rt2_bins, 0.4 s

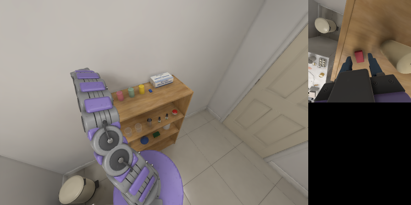R 404 -463 519, -1 0 -100, -50 -87 0, 49. Base. Head -89 46. Camera -25 55 1130, 1 -70 -72, -100 -2 0

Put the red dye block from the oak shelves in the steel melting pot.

0 129 128 119 128 128 128 121 128 128 128 128 128
